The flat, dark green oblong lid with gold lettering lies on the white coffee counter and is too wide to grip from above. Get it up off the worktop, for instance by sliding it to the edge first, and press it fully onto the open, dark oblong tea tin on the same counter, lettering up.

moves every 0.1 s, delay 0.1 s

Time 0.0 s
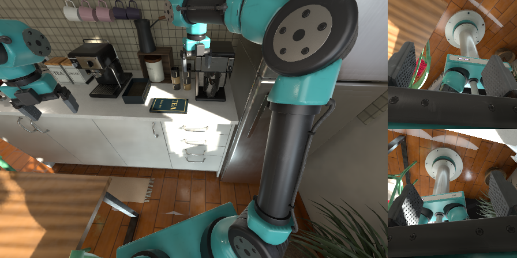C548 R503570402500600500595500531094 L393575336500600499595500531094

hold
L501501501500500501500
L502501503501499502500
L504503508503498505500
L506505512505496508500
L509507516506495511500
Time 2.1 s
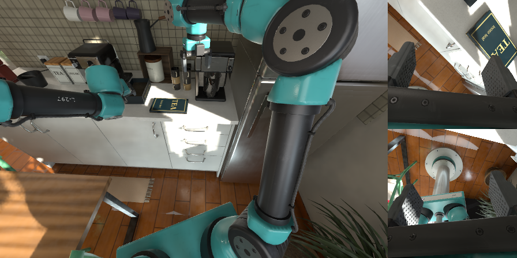C548 R503570402500600500595500531094 L424592381479572566583478551094

L523513530507503484500
L523512529504504483500
L523512530502505482500
L523512530501506483500
L523513530500507484500
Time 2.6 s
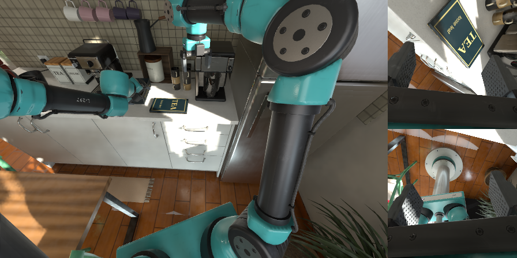C548 R503570402500600501595500531094 L437599397506569572575449543094

L524512530499507483500
L523512530499506483500
L523511530499506484500
L523511530499507484500
L523511531498507483500
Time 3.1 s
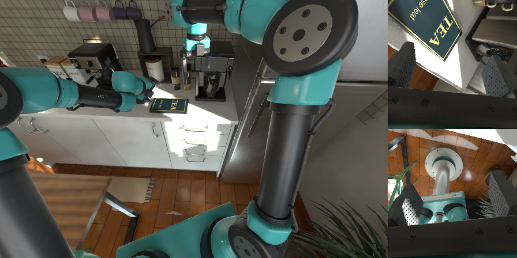C548 R503570402500600501595500531094 L451606413535565568561429536094

L524512531497507484500
L525513532496507485500
L522516531495506487500
L518522531495505490500
L511526528497504494500
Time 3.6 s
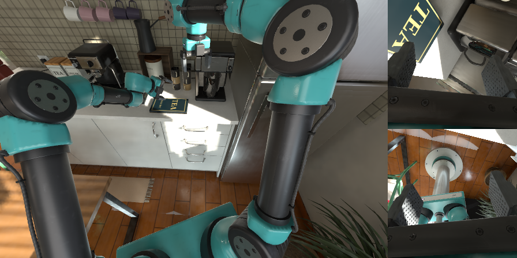C548 R503570402500600501595500531094 L465614429559558557545418536094

L505527523
L501522516500500499500
L500515510
L500509505
hold
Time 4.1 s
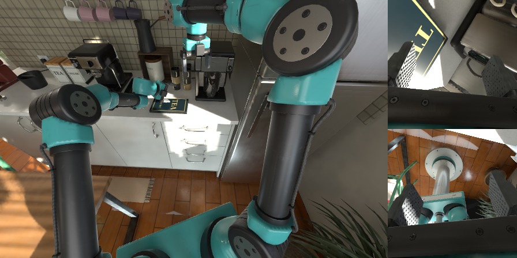C548 R503570402500600500595500531094 L468626438563556554543417537094

hold
hold
L500502500
L500504500
L501505500
L501505500
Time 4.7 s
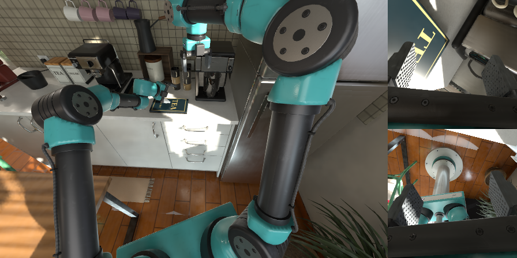C548 R503570402499600500595500531094 L468627438562556554543417537094

L501505500
L501506499
L501506499
L500506500
L500506500
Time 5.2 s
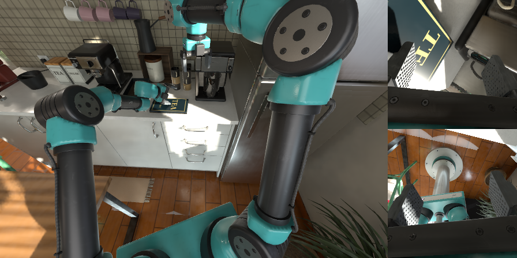C548 R503570402499600500595500531094 L468630438562556554543417537094

L500505500
L500500500
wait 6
L500500498
L500501496
L500501491
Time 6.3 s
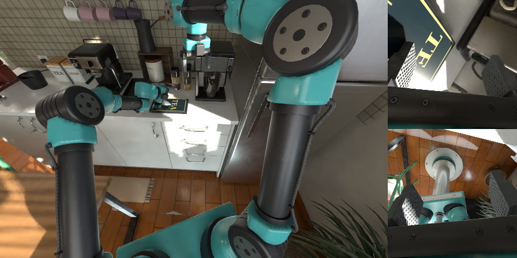C548 R503570402499600500595500531094 L468631438562556554543417537094

L499501485
L499501480
L499501477
L499502476
L499502476
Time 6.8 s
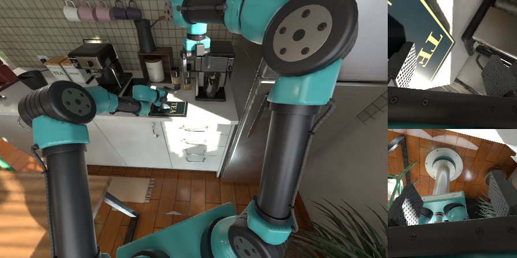C548 R503570402499600500595500531094 L467631429562556554543417537094

L499501477
L500502479
L500502484
L500501490
L500502494
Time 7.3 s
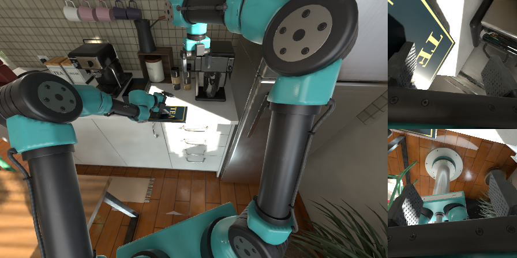C548 R503570402499600500595500531094 L466632418562556554543417537093

hold
hold
L500501500
L500496499
L499491497
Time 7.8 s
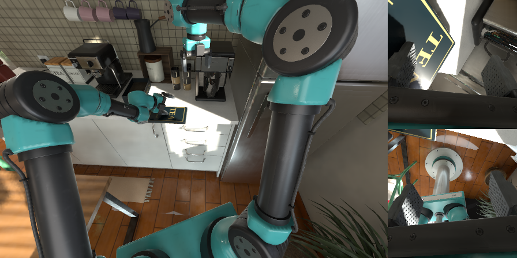C548 R503570402499600500595500531094 L466631416562556554543417537094

L490487492501501498500
L479488486503501497495
L468493481504500495500
L462498478505500494496
L459502477506500494500
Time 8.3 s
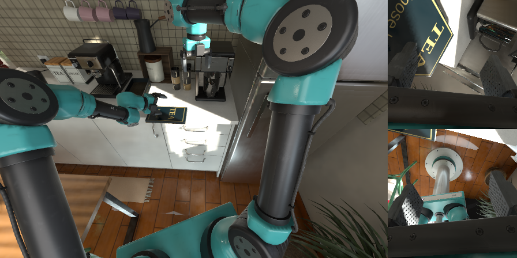C548 R503570402499600500595500531094 L456627409566550556538414533086

L459502477506500494496
L460502477505500493500
L460503477505500493492
L465509480507500492500
L473516484509500490489
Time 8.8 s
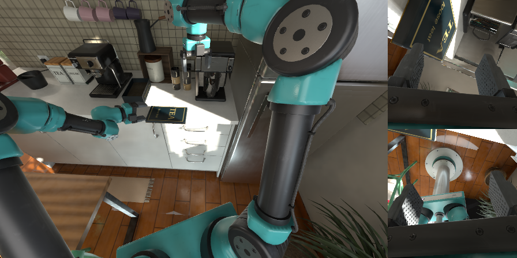C548 R503570402499600500595500531094 L433628397571535561526406523073

L483524489510500488500
L491529494511500488490
L496528497510500489500
L496525497509500490497
L498517498506500493500
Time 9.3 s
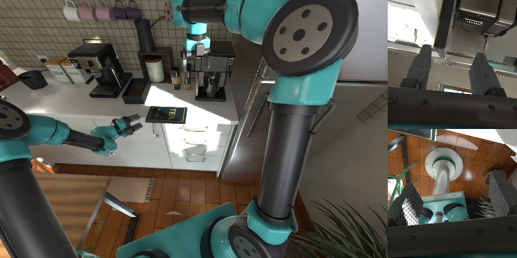C548 R503570402499600500595500531094 L426641392576508565506400505052

L499511499504500496500
L500504500
hold
hold
hold
L502501503500500500496
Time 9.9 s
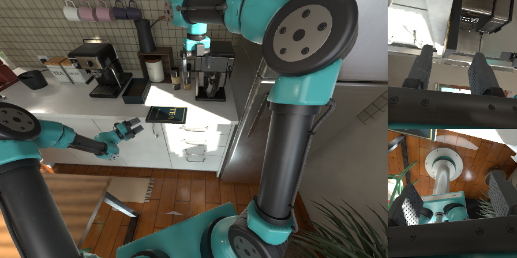C548 R503570402499600500595500531094 L426645392576500565500400500052

L505501506500500499489
L509502509
L511502511500500500494
L512502512
L511501510
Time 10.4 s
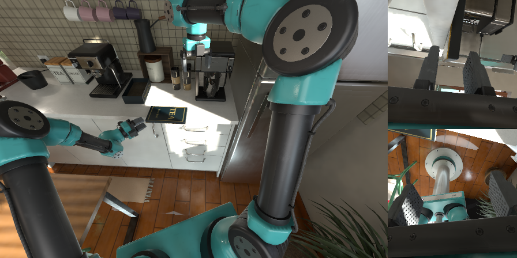C548 R503570402500600500595500531094 L430646396576500565500400500036

L509500508
L506499506
hold
L501500501500500500503
L500500500500500500464
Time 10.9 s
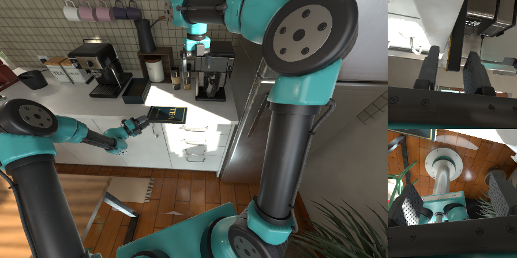C548 R503570402500600500595500531094 L433646399576500565500400500036

hold
hold
hold
hold
hold
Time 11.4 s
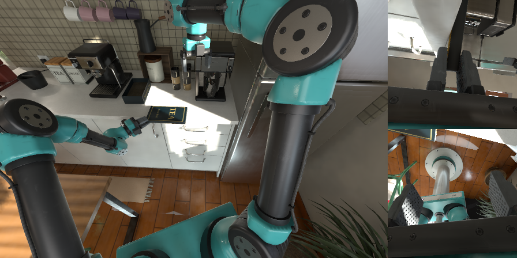C548 R503570402499600500595500531094 L433646399576500565500400500017

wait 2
L500496500
L500488500
L500475500
L500466501
L500462500
L500463500
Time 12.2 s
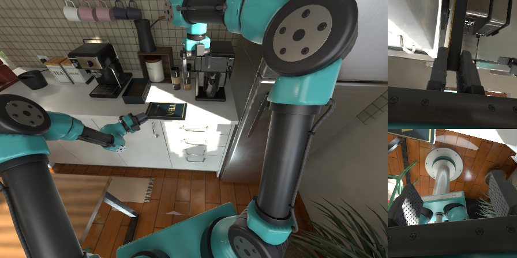C548 R503570402499600500595500531094 L433636400576500565500400500017

L500471500
L500483500
L500492500
hold
hold
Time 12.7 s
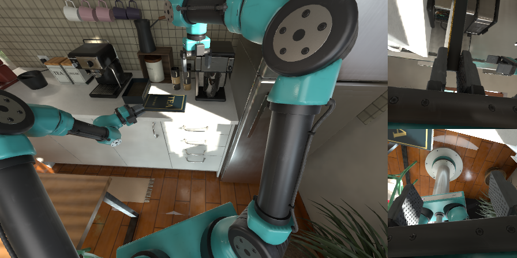C548 R503570402499600500595500531094 L433623400576500565500400500017

hold
L499500500499498500500
L499500500499496500500
L499500500500492499500
L498500501501488499500
L497500500500485500500
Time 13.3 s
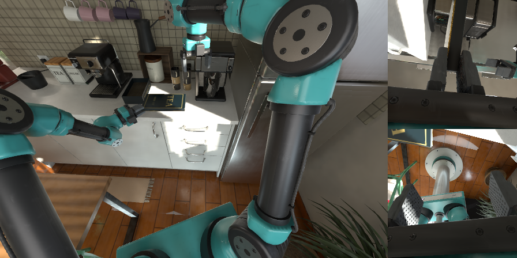C548 R503570402500600500595500531094 L433623400571500570499400501017

L496500500500483500500
L497500501500483500500
L496501503500482500500
L496500505500482500500
L496501507499482500500
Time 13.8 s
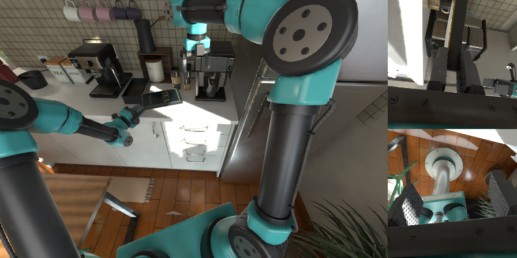C548 R503570402500600500595500531094 L431624400547500588499400500017

L496501509499482500500
L496501510500482500500
L496500512500482500500
L495500514500481500500
L496500515500481500500
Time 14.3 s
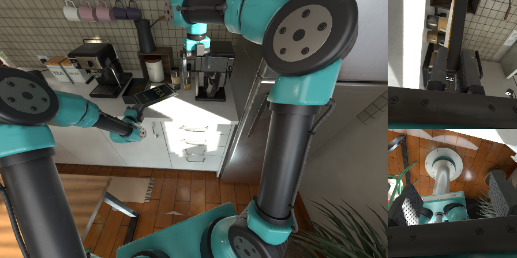C548 R503570402500600500595500531094 L429624405515501599499400501017

L496501517500482500500
L495500519500482499500
L495500520500482499500
L495500522500482500500
L494501523500481500500
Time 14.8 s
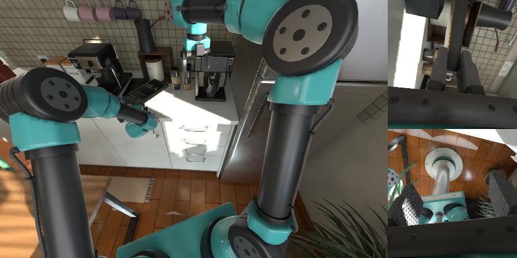C548 R503570402500600500595500531094 L426624414481502598499400501017

L494500525500481500500
L494500526500482500500
L494501527500482500500
L494500528500483500500
L494500526500485500500
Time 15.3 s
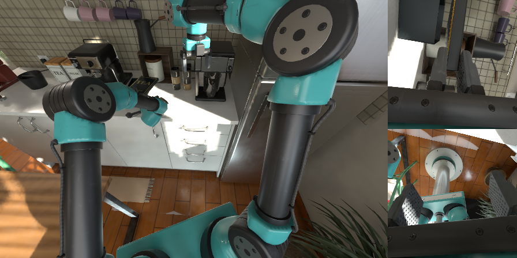C548 R503570402500600500595500531094 L423625428449502586498400502017

L494500521501487500500
L496501514501491500500
L498501509500494500500
hold
L500499501
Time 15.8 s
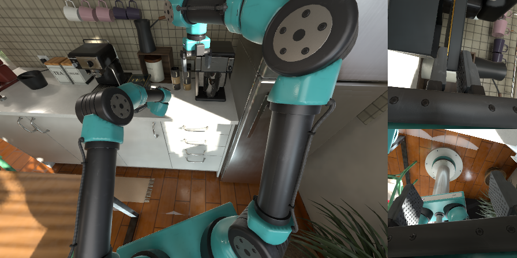C548 R503570402500600500595500531094 L421625438431502573498400501017

hold
hold
L500500500
L500502499501500501500
L500504498
L500505498501500501500
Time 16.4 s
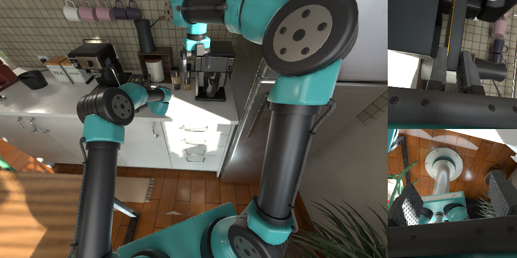C548 R503570402499600500595500531094 L421625438431502573498400501017

L500505499
L500505499
L500505499
L500506500
L500506500
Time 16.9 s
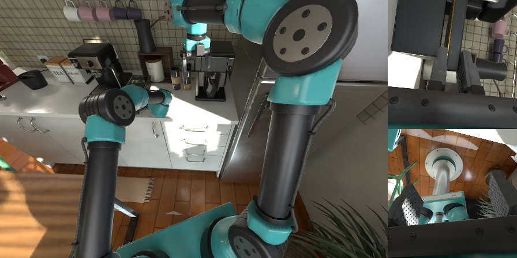C548 R503570402499600500595500531094 L421628437431501573499400500017

L500506500
L500506500
L500505500
L500499500
hold
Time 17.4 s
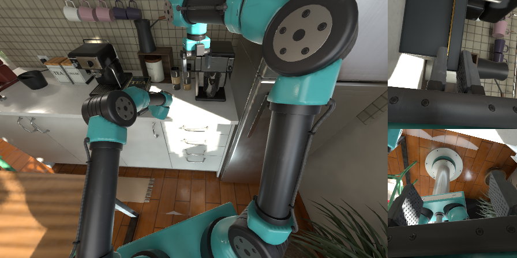C548 R503570402499600500595500531094 L421630437431500573500400499017

hold
hold
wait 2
L500500500500500500515
L500500500500499500514
hold
